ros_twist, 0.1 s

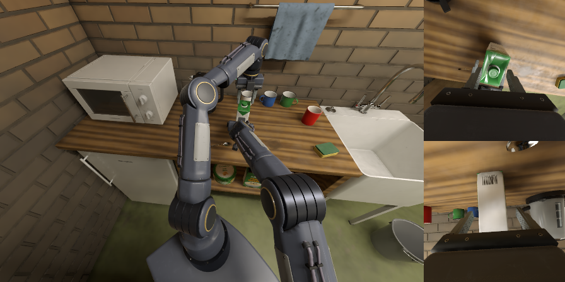R 501 428 96, 65 53 -55, -63 78 0, 97. L 532 449 217, 0 -1 -100, 77 -64 0, 56. Camera 22 65 617, 42 52 -75, 78 -62 0

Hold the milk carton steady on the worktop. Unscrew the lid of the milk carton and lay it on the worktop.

right_twist: {linear: {x: 0.028, y: 0.020, z: -0.023}, angular: {x: 0.00, y: 0.00, z: 0.00}}
right_gripper: {position: 0.097}
left_twist: {linear: {x: -0.001, y: -0.005, z: -0.024}, angular: {x: 0.00, y: 0.00, z: 0.00}}
left_gripper: {position: 0.056}
